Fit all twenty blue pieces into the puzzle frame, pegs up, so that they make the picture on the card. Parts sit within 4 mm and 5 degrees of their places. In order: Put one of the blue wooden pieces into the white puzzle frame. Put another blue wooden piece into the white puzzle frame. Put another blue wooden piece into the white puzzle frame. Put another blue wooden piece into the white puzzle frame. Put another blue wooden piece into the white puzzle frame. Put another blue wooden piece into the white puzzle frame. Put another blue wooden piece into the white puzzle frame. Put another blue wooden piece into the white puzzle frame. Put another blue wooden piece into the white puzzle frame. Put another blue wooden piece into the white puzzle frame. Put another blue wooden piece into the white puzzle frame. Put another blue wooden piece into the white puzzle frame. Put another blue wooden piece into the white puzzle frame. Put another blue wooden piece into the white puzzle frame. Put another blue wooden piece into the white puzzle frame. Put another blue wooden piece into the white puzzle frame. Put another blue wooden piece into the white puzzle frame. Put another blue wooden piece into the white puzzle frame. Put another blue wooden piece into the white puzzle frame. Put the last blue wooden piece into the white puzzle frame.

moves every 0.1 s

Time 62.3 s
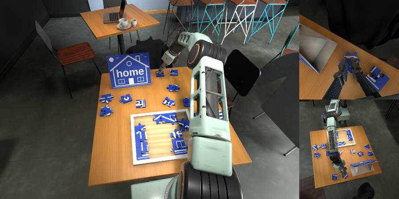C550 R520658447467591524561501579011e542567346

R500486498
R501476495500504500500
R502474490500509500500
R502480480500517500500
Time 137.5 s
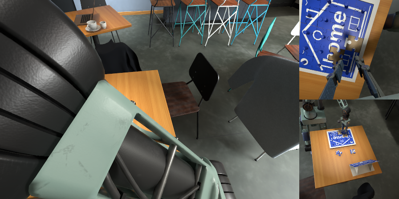C550 R428648302500600500559500419040e475516263

R490489534500475500500
R487498544500466500500
R485501552500460500500e485514533
R485501557500457500500e486517537
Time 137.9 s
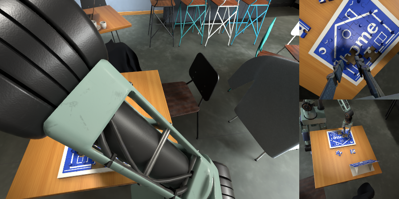C550 R423646320500600500590500456040e472519275

R486501557500456501500e490518539
R486499557500456501500
R486498556501457501500
R485499555501457501500
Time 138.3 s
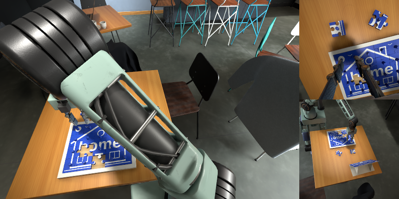C550 R418645345500600499598500520040e468528292

R485500553500458501500
R486501549500462501500
R488502543501467501500
R491504531501476501500
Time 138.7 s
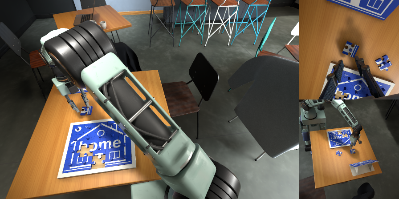C550 R413645367500600499572501570040e467540309

R495506519501485501500
R498505510501492501500
hold
hold
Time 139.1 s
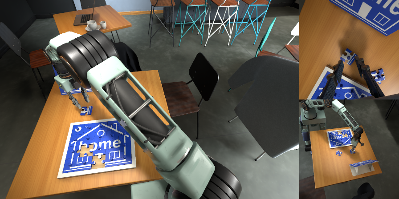C550 R412647372499600499561501579040e467545313

hold
R500511499500500500496
R500523498500500500492
R500526498
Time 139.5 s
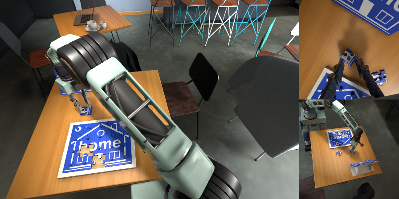C550 R412652372499600499561501579032e466546313

R500522498500500500468
R500513499
R500506500
R500502500
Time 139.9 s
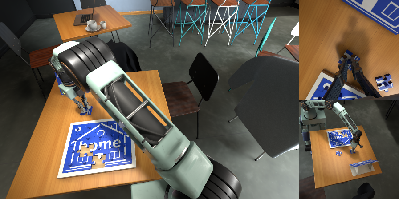C550 R412658371499600499561501579011e465549314

hold
hold
R500494500
R500485499500501500500
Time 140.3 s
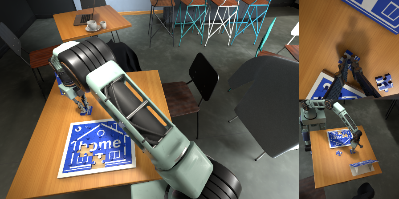C550 R412657371499600499561501579011e466549314

R502477495500503500500
R505474489500506500500
R510478479500513499500
R515484469500520499500
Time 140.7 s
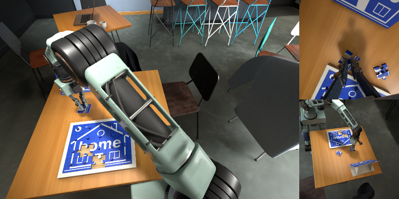C550 R414648366499600500569501572011e468540309

R520492457500527499500
R524497448499532500500e509466461
R526499445499533500500
R527499446499533499500
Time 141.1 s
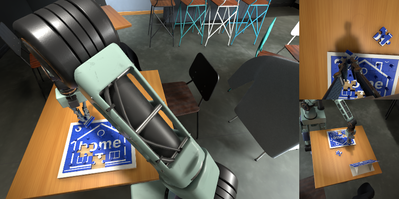C550 R423646345498600500594502535011e472525293

R527500447499534499500
R527500446499534499500
R527500446499534499500
R526500447499533499500
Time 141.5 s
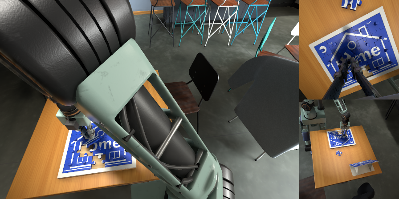C550 R434646321498600501599502484011e480514277

R523501453499529499500
R520502459499526499500
R514504471499519499500
R509507481500513499500
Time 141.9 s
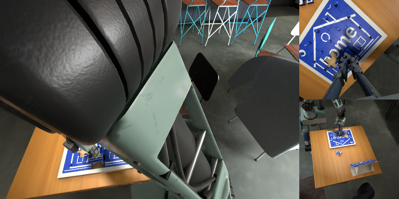C550 R442646304499600500586501449011e486510267

R503511491
R500513497
R499511500499500500500
R499507500
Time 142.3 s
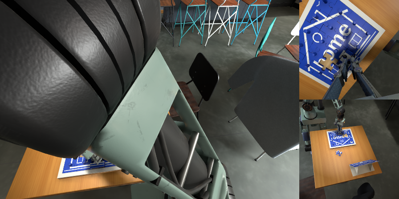C550 R443651301500600500583500445011e483511267

hold
R500501500
hold
hold
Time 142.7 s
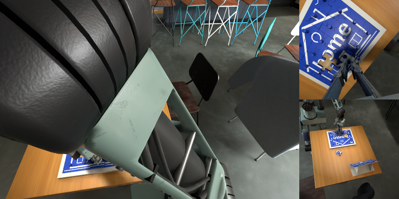C550 R443652301500600500583500445011e482512268

hold
R499501501500501500500
R499505501
R500509501500500500500
R500508500
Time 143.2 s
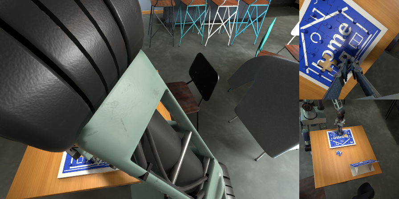C550 R442654302500600500583500444011e480513268

R500505500500500500520
R500504500
R500504500
hold
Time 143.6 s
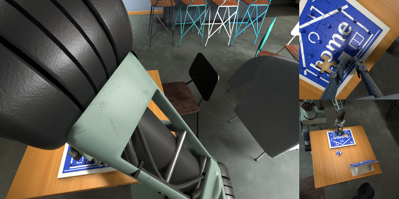C550 R442656301500600500583500444031e479514269

hold
hold
R500493500
R501484501500499500509
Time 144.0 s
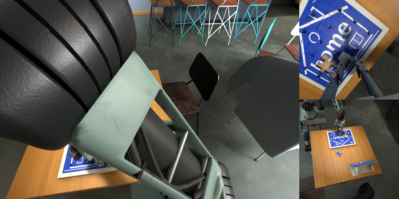C550 R443655301500600500583500444031e480513269

R501478505500496500500
R500476510500491500500
R501482521500482500500
R502491532500474500500
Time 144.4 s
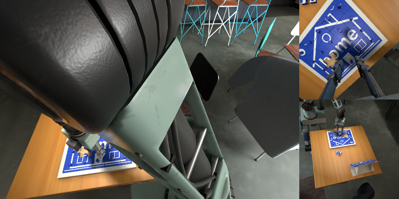C550 R443646308499600500593501462040e486510269

R503497545500464500500e496505523
R505500552500458500500
R506501556500455500500
R507500558500454500500
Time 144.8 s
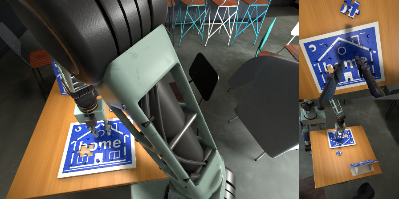C550 R446646331500600499597501523040e485513282

R506500558500453500500
R505499558501453500500
R505500558501453501500
R506500556500454501500
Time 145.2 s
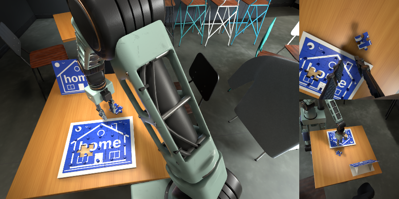C550 R449645356500600499560501580040e487518299

R507500550500459500500
R506500543501465500500
R504503531501475501500
R502506521501483501500e500509513
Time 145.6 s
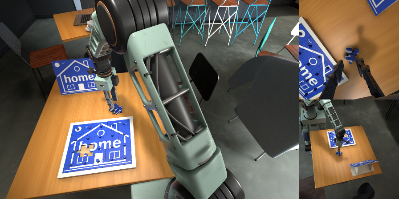C550 R452646372500600498518502598040e490525312

R501505510501492500500
R499501502501498500500
hold
hold
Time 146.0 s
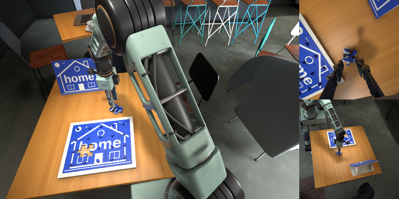C550 R452647374500600499513501599040e489527313

R499512500500500500496
R499524500500500500492
R499527500
R500521501500500500468
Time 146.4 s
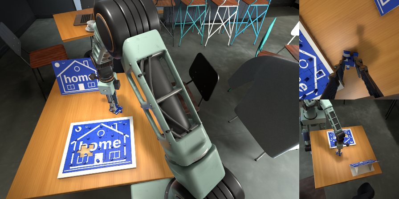C550 R452656374500600499513501599030e487530316

R500512501
R500506501
hold
hold
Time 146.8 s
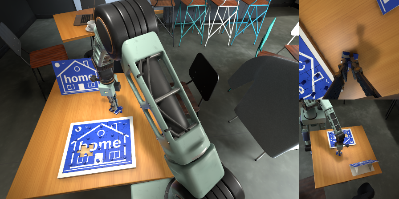C550 R452658374500600499513501599011e486532317

R500493500
R500485499500501500500
R499477496501504501500
R497474492500509500500
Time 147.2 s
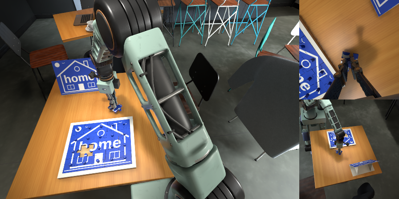C550 R451651373499600500517500598011e488528315

R494478485500518500500
R490485477500528500500
R488494468499537499500
R485499461499544499500
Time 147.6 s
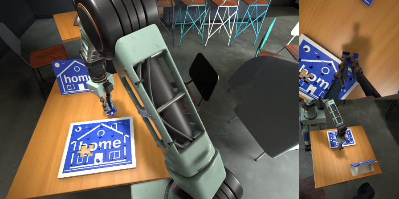C550 R447646362500600499560501580011e486523305

R485501460500546500500
R486500459500548500500
R486499459500547500500
R485500458499548500500e487495466
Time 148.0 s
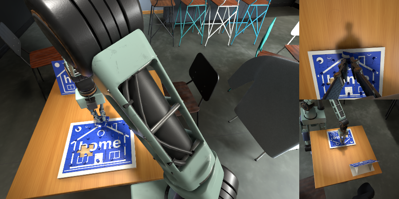C550 R440646344499600500597501522011e480519292

R484500458499548500500
R484501458499548500500
R485500459500548499500
R486500461500547499500
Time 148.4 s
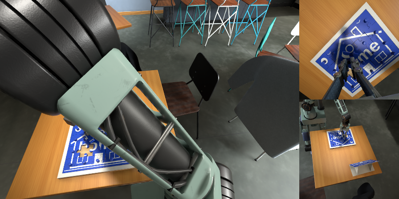C550 R432646326500600500588500452011e475518278

R487500465500543500500
R489500471500536500500
R491502477499526500500
R494506485499517500500
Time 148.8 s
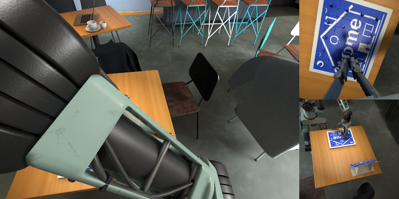C550 R427646315500600500556500417011e472518268

R497510493500509500500
R499513498
R500512500
R500508501500500501500
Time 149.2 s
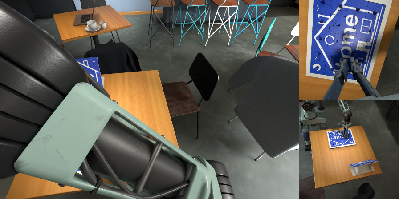C550 R427651314500600500552500415011e469520267

R500504500
hold
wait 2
R500500501
R500502501
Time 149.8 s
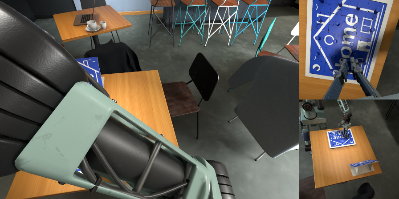C550 R427652314499600500552501415011e469520268

R500506501
R500509501
R500507500
R500505500500500500520
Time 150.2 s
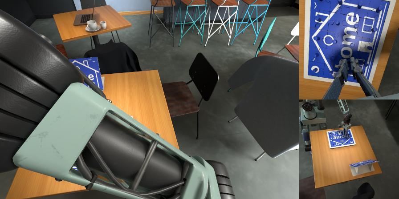C550 R427655314499600500552501414011e468522269

R500504500
R500505500
hold
hold
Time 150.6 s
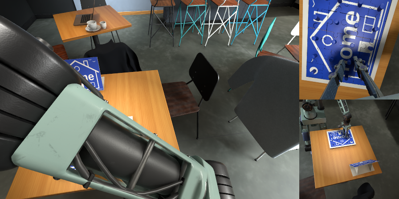C550 R427657314499600500552501414031e467523269

hold
hold
hold
R499492500
R499483501500499500509
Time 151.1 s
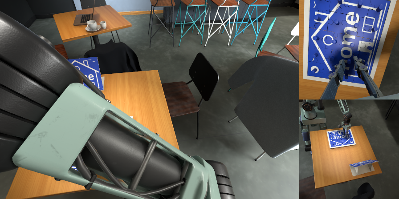C550 R427654314499600501552501415031e467522269

R498477502500496500500
R495476503499492500500
R489482506498484501500
R483489509498476503500
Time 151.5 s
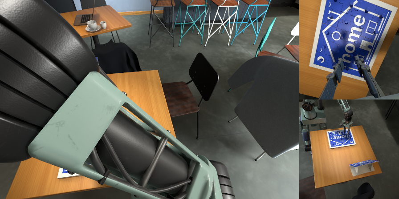C550 R423646316498600499567500425040e472519269

R476486511497467503500e497504517
R472478512495461503500e496506519
R469472513494457502500
R469471514494458502500
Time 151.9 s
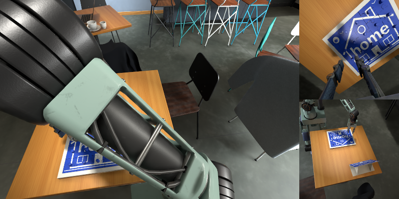C550 R411635322498599490597500475040e470521278

R468470514494458501500
R468470514495459500500
R471473511495462500500
R477479508495469499500
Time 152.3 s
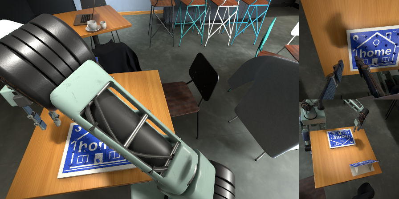C550 R399623327506598483594500533040e464530288

R483484506497477499500
R489491503498485500500
R495495501499493500500
R498498501500498500500
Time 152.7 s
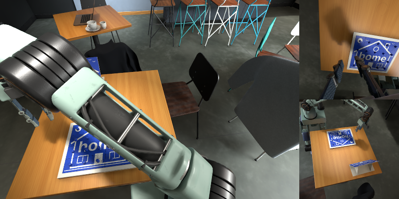C550 R395619329510598482586500550040e460537293

hold
hold
hold
hold
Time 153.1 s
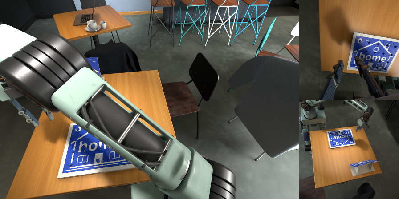C550 R395619329510598482586500550040e460537293

hold
hold
hold
hold
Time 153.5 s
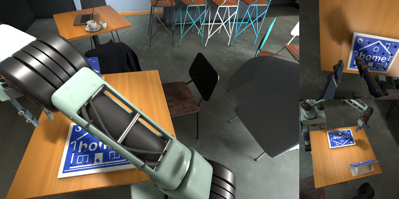C550 R395619329510598482586500550040e460537293

done
